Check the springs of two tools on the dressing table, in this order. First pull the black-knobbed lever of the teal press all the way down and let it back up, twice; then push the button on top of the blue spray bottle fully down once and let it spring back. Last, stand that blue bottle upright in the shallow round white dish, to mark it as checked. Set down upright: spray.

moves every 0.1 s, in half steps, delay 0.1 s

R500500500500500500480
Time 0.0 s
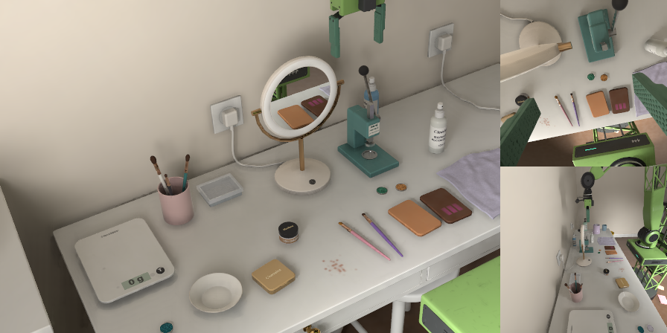C536 R543671585500600500588500547104e598549503

R504504509
R509510523
R517514539
R527512551
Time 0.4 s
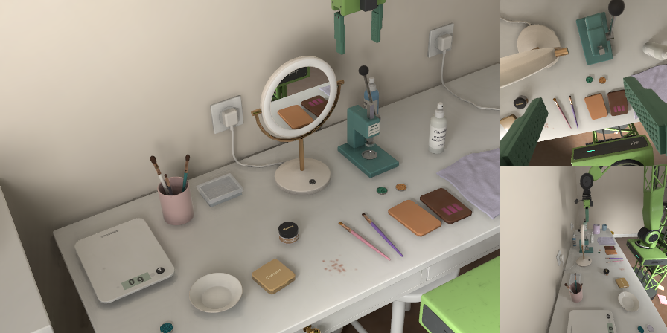C536 R544673589500600500588500547084e597549505

R530518563
R527530570
R518548568
R509558563
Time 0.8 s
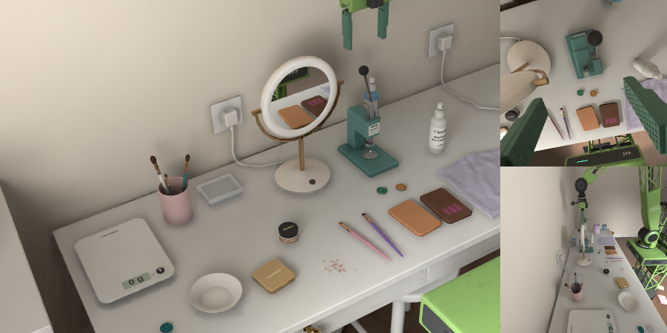C536 R550678603500600500588500547084e596552515

R503562551
R502564538
R501556522
R499546513
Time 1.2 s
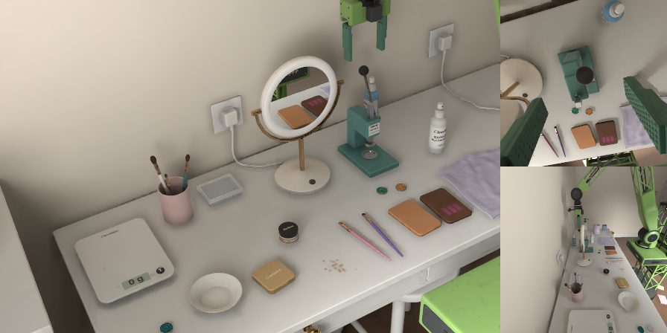C536 R551692613500600500588500547084e591558529

R501528504
R500510502
hold
hold
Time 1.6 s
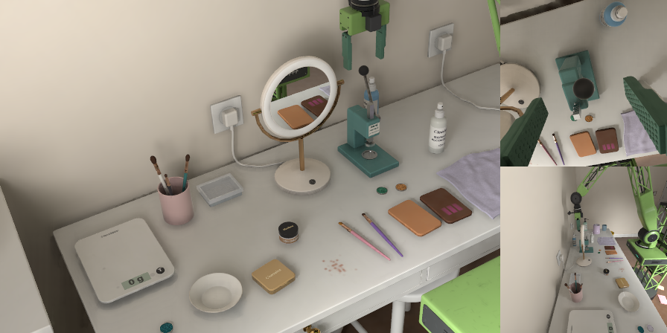C536 R551697614500600500588500547084e590560533

R500504498500500500460
R500528498500500500460
R500550500500500500460
R500554502500500500460
R500542500500500500460
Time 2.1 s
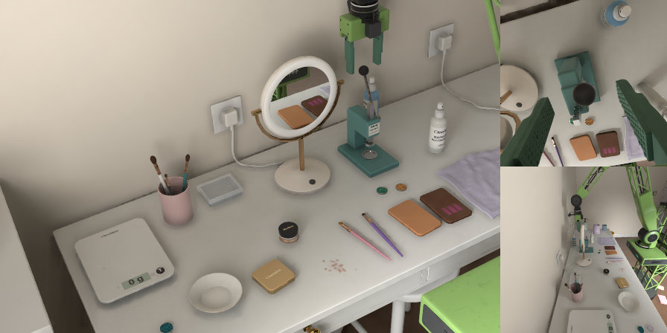C536 R551702614500600500588500547061e588562536

R500524500500500500469
hold
R500502500
hold
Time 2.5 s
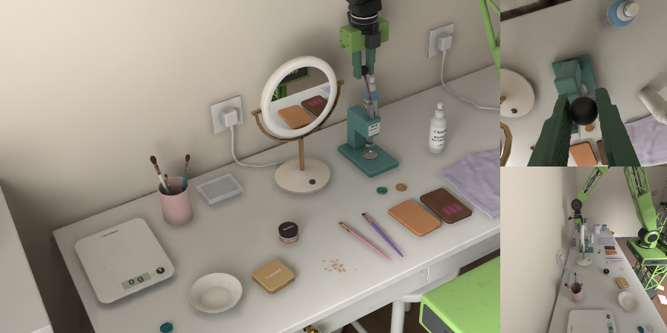C536 R551708614500600500588500547025e586563540

R503498493
R507494484
R517490466
R525488452
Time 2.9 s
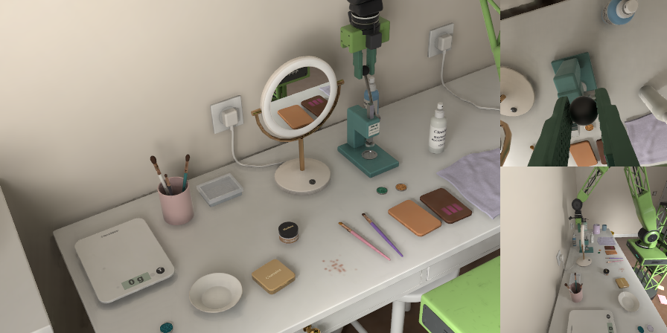C536 R551707612500600500588500547025e587563538

R533492436
R538500427
R540514420
R542528420
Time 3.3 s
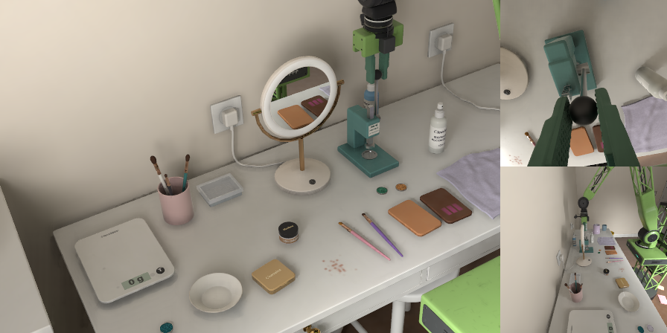C536 R558705600500600500588500547025e592557528

R539544422
R536556429
R530568440
R527576451
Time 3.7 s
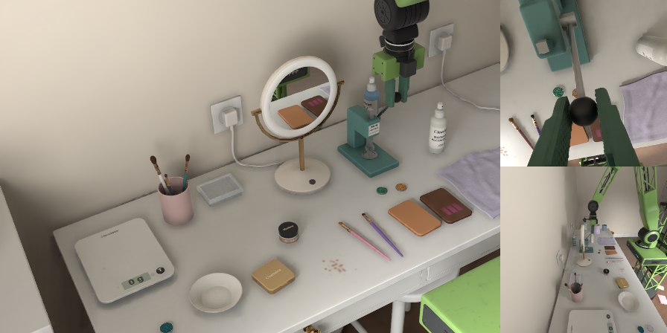C536 R567714583500600501588500547025e595555524

R519582465
R513586475
R506578489
R502568498
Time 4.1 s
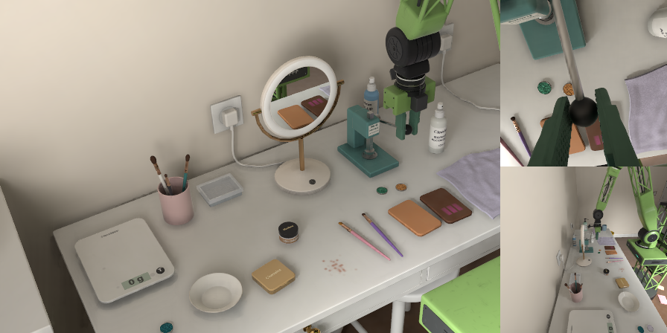C536 R571731575500600500588500547025e590561535

R498552502
R497540505
R497526505
R497518505
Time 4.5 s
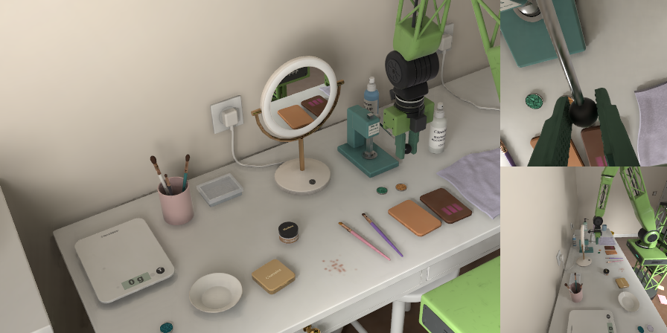C536 R571743575500600500588500547025e584568547

R498510502
R498506502
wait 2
R500494500
R502478498
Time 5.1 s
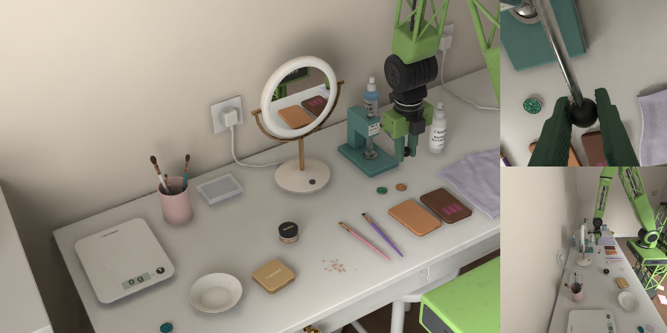C536 R571745575500600500588500547025e583569549

R501454496
R502434498
R497418507
R492410518
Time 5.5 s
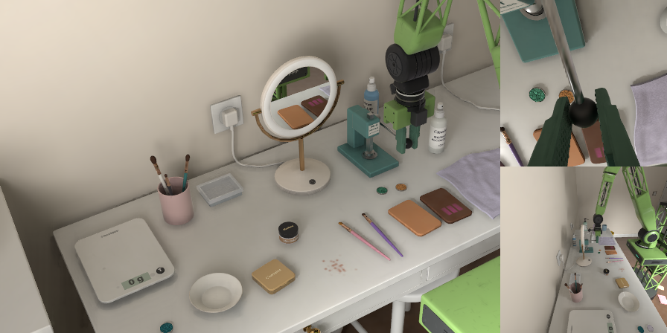C536 R572736574500600499588500547025e588563540

R482410532
R475416546
R470426560
R464436569
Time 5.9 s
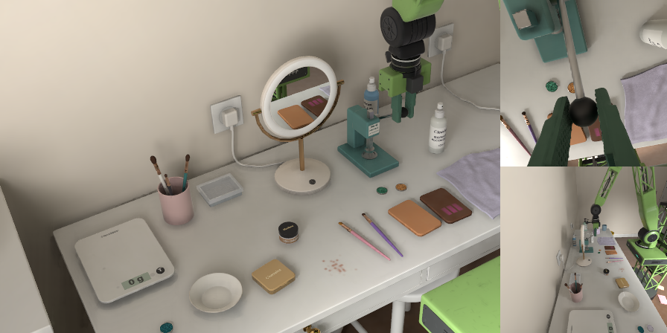C536 R568717581500600499588500547025e594556525

R457452579
R457468585
R457484585
R459498578
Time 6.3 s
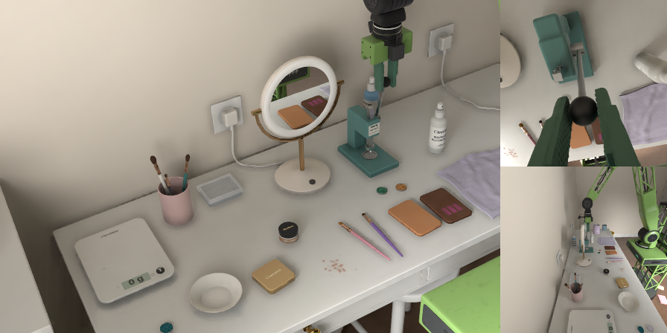C536 R560706597500600499588500547025e593557527

R465508565
R472514551
R481512535
R488508521
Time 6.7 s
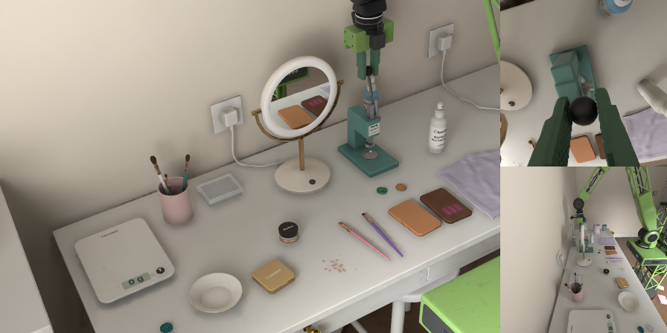C536 R552707611500600499588500547025e588562537

R498500502
R505494487
R516488468
R523486452
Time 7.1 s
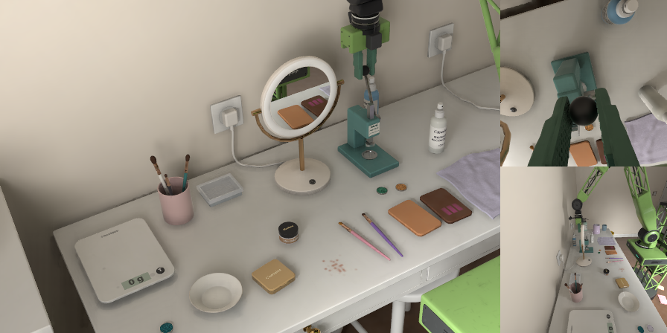C536 R552707612500600500588500547025e587563538

R533490436
R538498427
R540512420
R542526420
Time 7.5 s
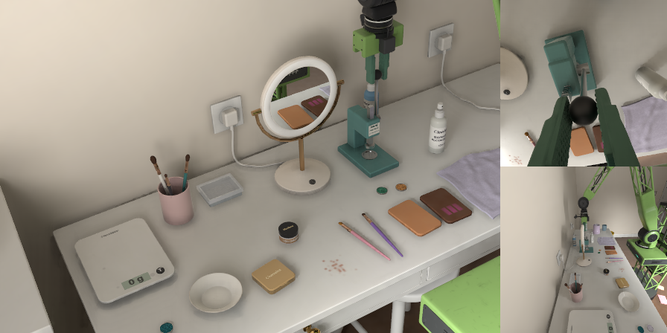C536 R558705600500600500588500547025e592557529

R539542422
R536556431
R530568440
R525576452
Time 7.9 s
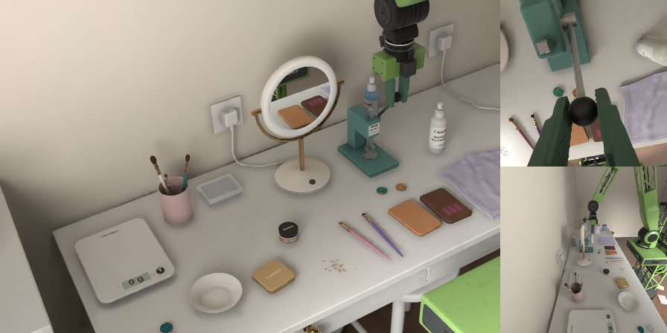C536 R567714583500600501588500547025e595555524

R519584465
R513586477
R506578489
R502568498
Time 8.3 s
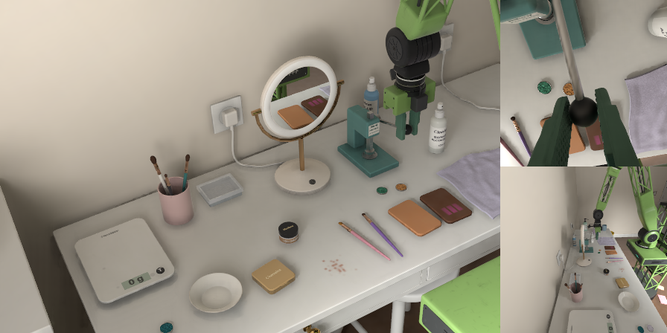C536 R571731575500600500588500547025e590561535

R498554502
R497540507
R497526507
R497516505
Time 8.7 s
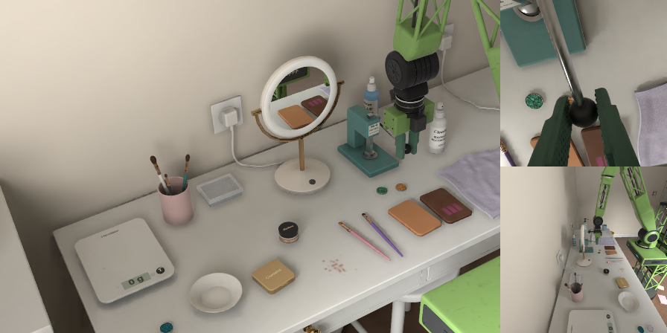C536 R571743575500600500588500547025e584568547

R500496500
R502478498
R501454496
R502436498
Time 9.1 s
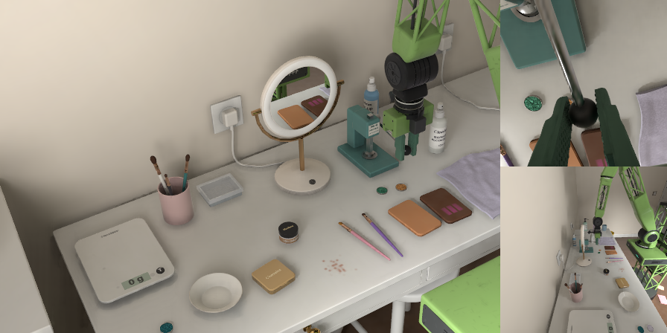C536 R571743575500600500588500547025e584568547

R495418507
R492410518
R482408532
R477416546
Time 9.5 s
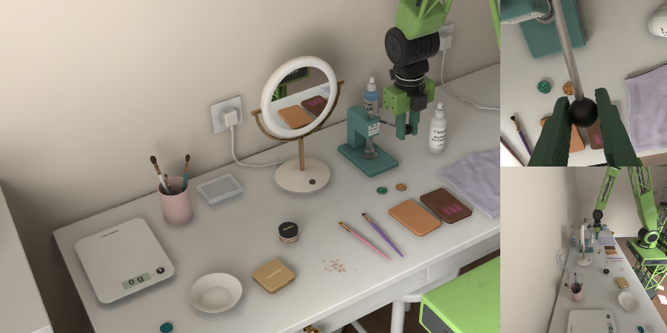C536 R571726576500600499588500547025e592559531

R470426560
R464436569
R458452580
R457468585
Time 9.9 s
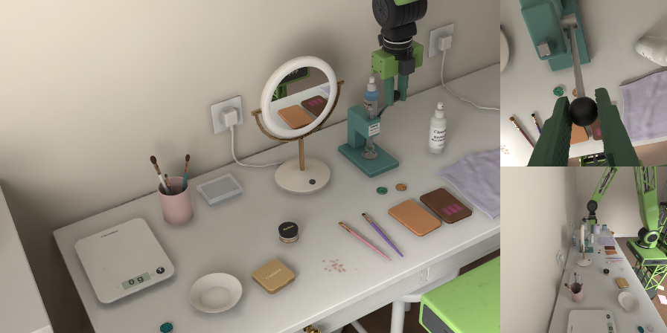C536 R564710588500600499588500547025e595555524

R456484583
R459498578
R465508565
R472512551
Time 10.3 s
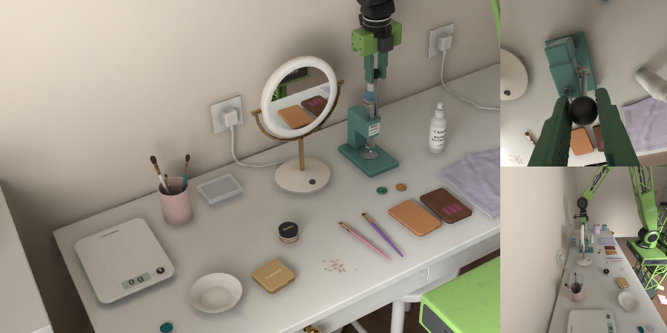C536 R555706605500600499588500547025e590560533

R481512535
R486508521
R494502509
R497500503
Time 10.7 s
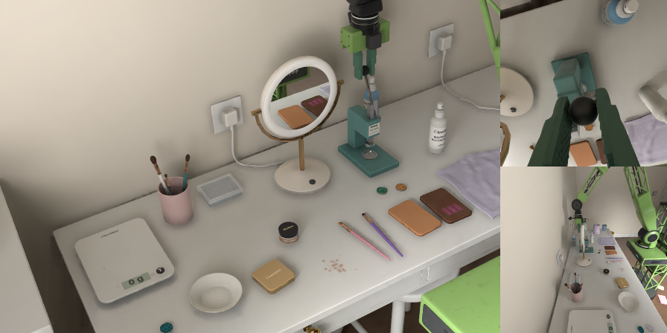C536 R551708613500600500588500547025e587563540

hold
hold
R500500500500500500500
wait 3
R500500500500500500517
hold
hold
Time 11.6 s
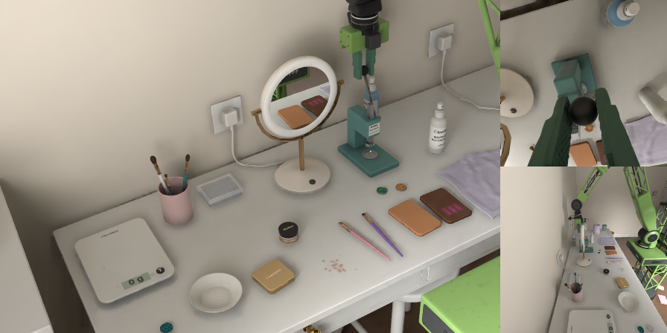C536 R551708614500600500588500547026e586564540

hold
R497494505
R492480518
R491470535
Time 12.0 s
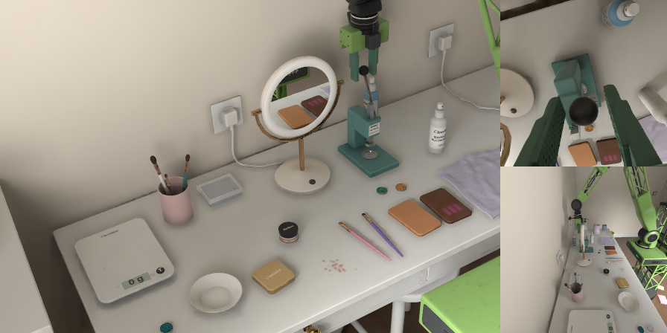C536 R551708614500600500588500547042e586564540

R499468555502500502500
R514482568
R532510573504500501500
R541536569505500503500
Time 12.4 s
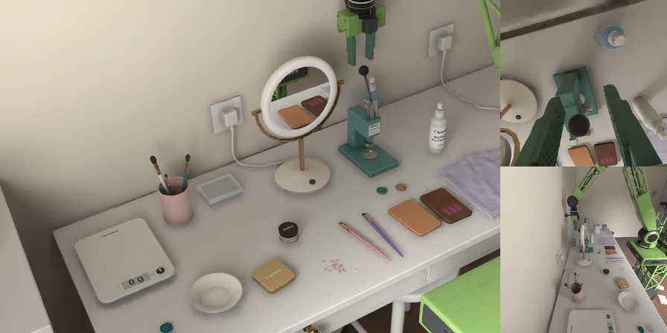C536 R551702625500600501588500547042e587565543

R538552555505500503500
R531556538504500501500
R517552521504500501500
R508536509
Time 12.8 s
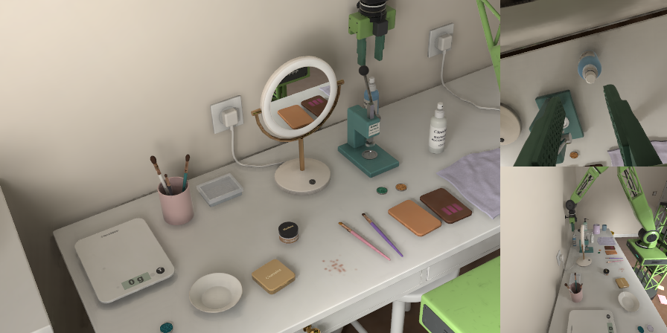C536 R558712637498600503588500547042e589571554

R502518502
hold
hold
hold
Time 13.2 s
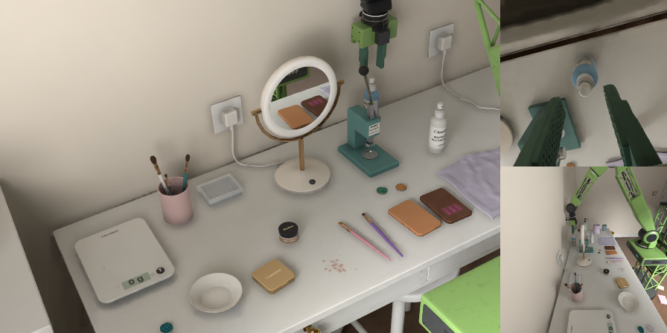C536 R559717638497600504588500547042e589573557

R500514500500500500460
R502526500500500500460
R502530500500500500460
R502524498
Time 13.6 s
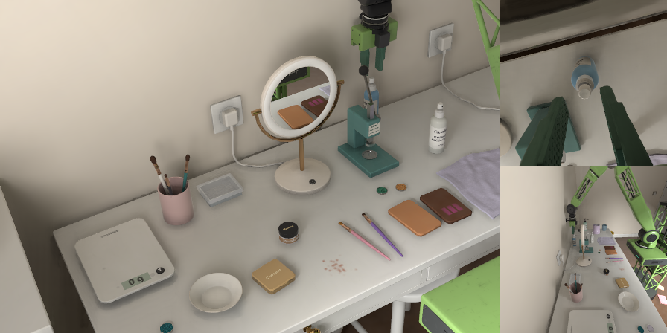C536 R560720638497600505588500547028e589574559

R500518500
R498516502
R500514500
R500516500
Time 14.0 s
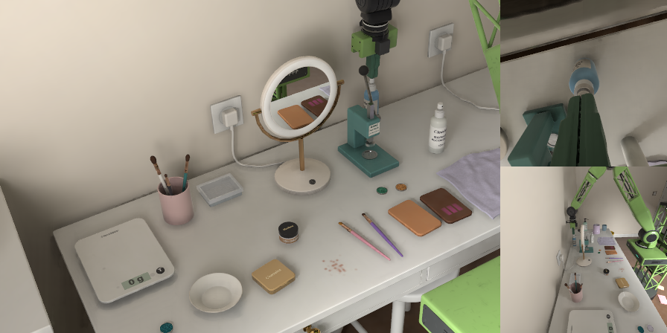C536 R560724638497600505588500547000e588576561

R500514500
R500516500
R500516500
R500516500
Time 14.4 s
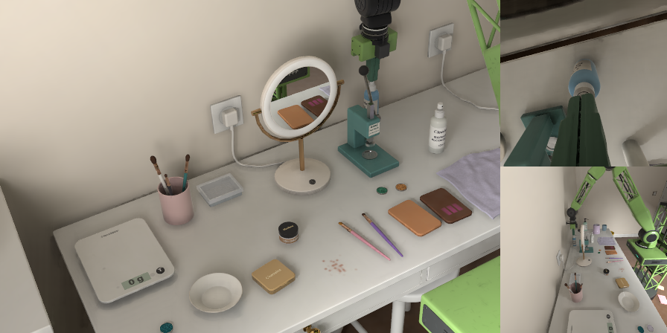C536 R560726638497600505588500547000e587577563

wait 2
R500504500
R500494500
R500482500
R500478500
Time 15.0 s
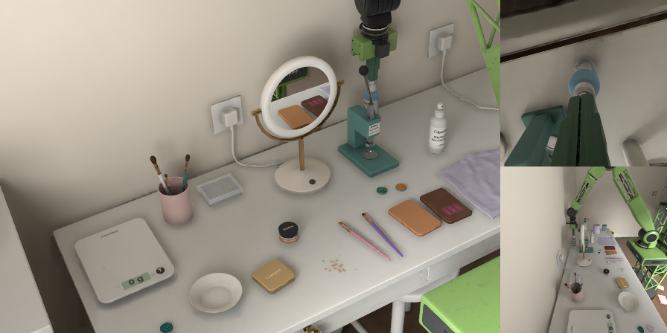C536 R560725638497600505588500547000e588576562

R500484500
hold
hold
hold
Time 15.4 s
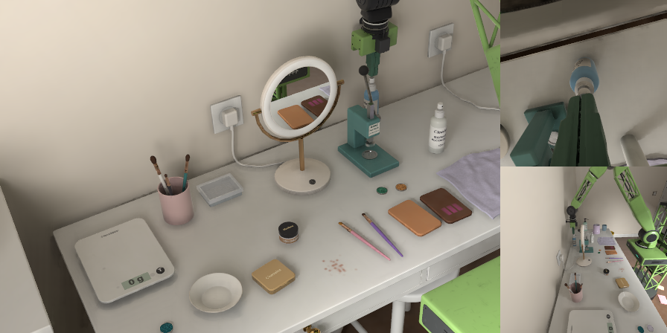C536 R560722638497600505588500547000e588575560

R500492500500500500540
R500488502500500500540
R500490500500500500540
R500498500500500500540
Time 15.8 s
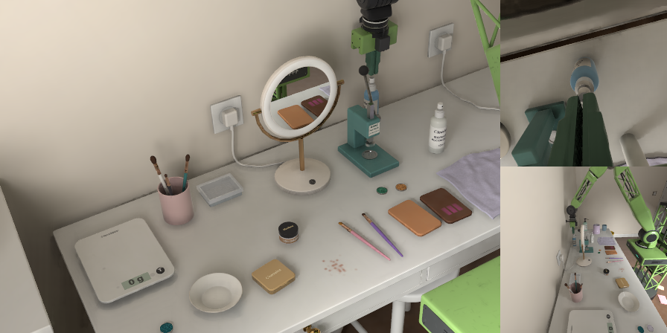C536 R560721638497600505588500547008e588574560

R500508500500500500540
R500520500500500500528
R500544500
R500564500
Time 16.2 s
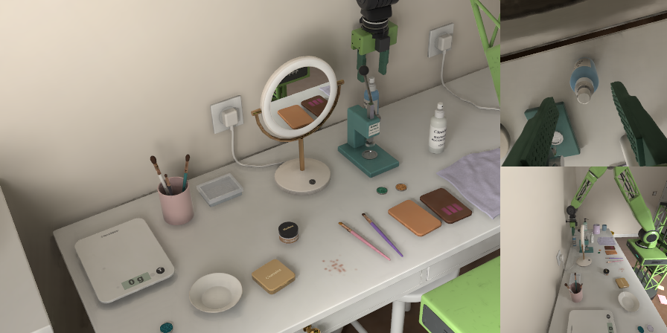C536 R560722638497600505588500547063e588575560

R500574502
R500574500
R500556500
R498536500
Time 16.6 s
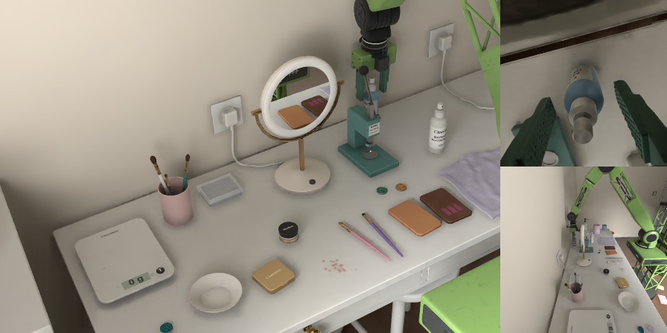C536 R560737638497600504588500547063e585582569

R500516500
hold
hold
hold
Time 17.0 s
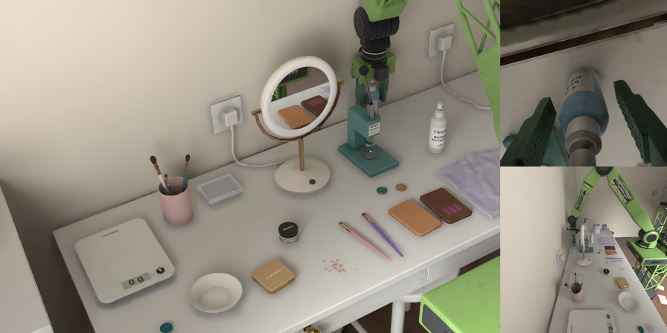C536 R560742638497600505588500547063e584585572

R500500500500500500466
hold
hold
hold
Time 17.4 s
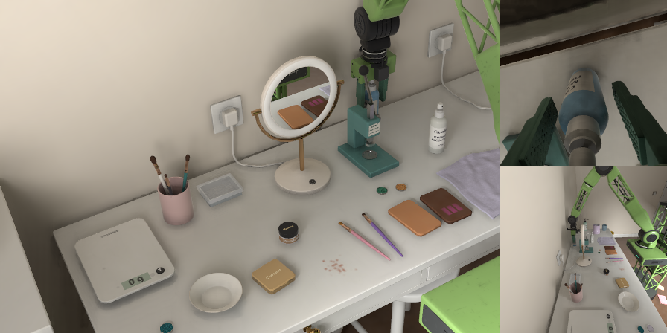C536 R560742638497600505588500547054e584585572

hold
hold
R500496500
R502482500
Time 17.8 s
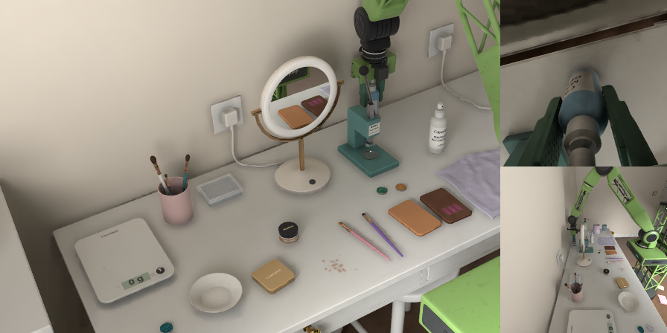C536 R560742638497600505588500547039e584585572

R507466496
R521450492
R537442484
R563450468
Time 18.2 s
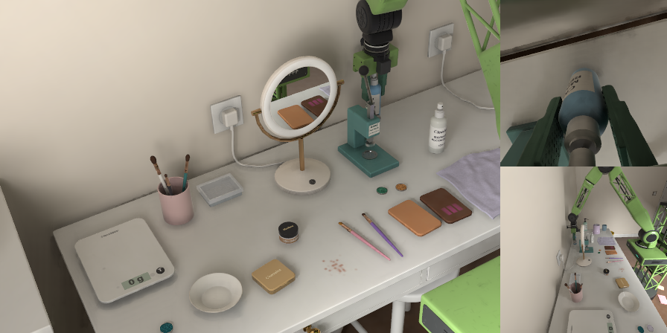C536 R562736637497600505588500547038e587581568

R576464451
R564476427
R537480406
R513484395
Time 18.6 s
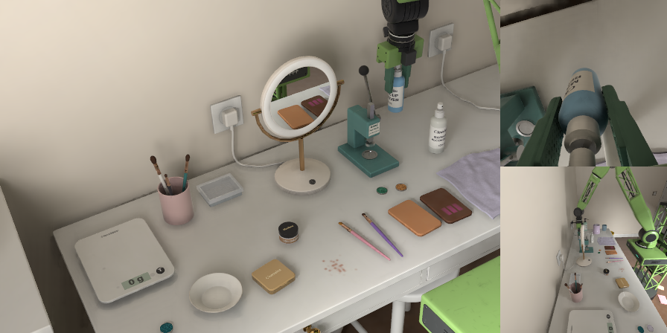C536 R576727627497600505588500547039e596571557

R498486392
R485488391
R477488392
R468490396
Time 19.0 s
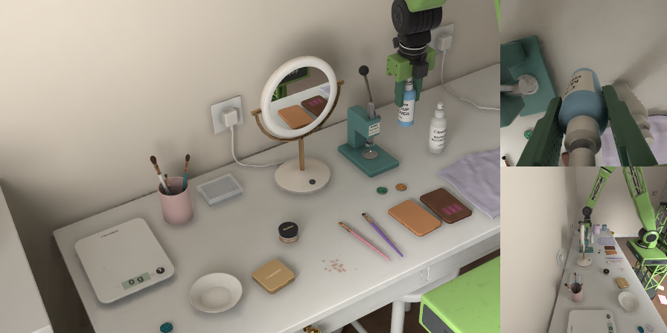C536 R576724604497600505588500547038e597563543

R458492398
R447496403
R438498409
R428502419
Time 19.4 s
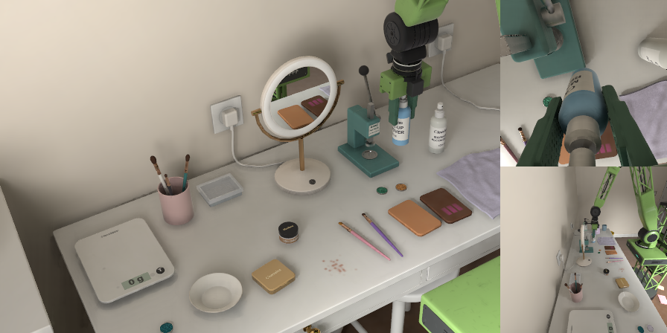C536 R568723582498600505588500547038e592558529

R421502425
R417504428498500500500
R419504427
R431504435
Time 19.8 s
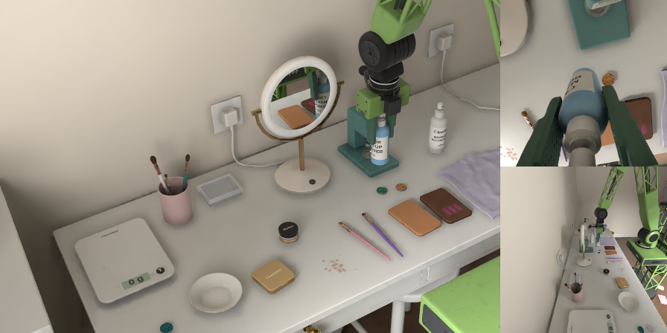C536 R552723565498600505588499547038e583556520

R448500446
R469500470
R488500490
hold
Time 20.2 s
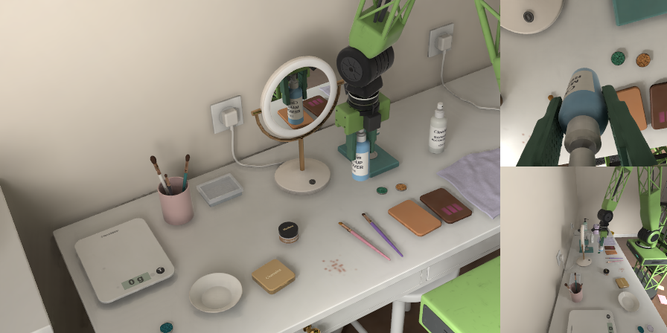C536 R541724553498600505588500547038e576556514

hold
B500501501
B500507507
B500518519
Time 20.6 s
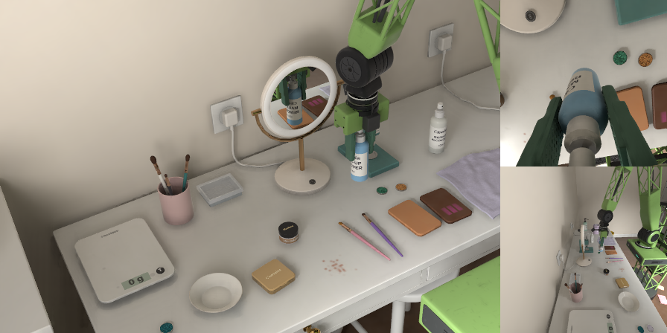C536 R540724553497600504588500547038e576556514

R498500498 B500531533
B501543545
B503552554
B506558560
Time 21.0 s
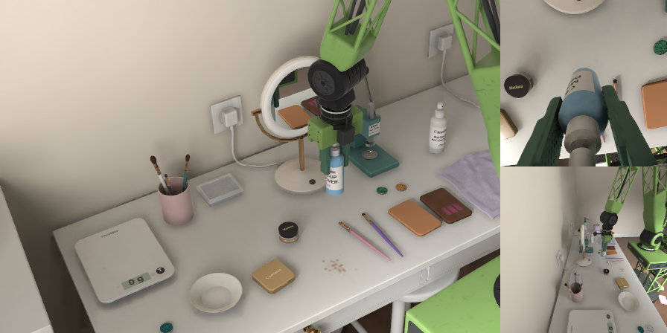C536 R521724539497600504584500555038e560556503

B509560563
B510558562
B512553558
B514545550
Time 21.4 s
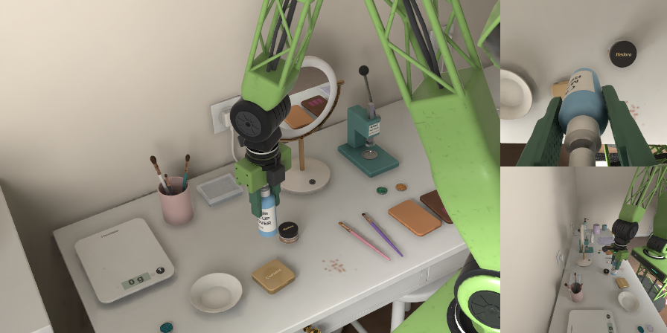C536 R483724507497600504572500569038e528556480

B512536540
B508525528
B505512515
hold
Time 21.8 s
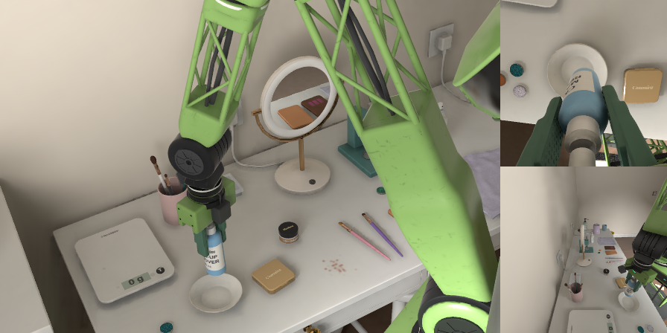C536 R459724484496600504563500578038e508556463

hold
hold
hold
hold
